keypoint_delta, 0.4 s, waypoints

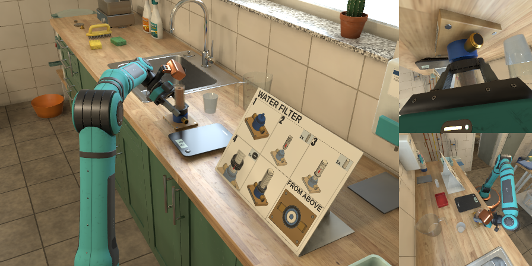R -69 714 1417, 73 57 -38, 46 0 89, 58. Base. Camera 771, 0 50 87, 100 0 0

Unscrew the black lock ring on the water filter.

R493501486525499531498499521 B500500500
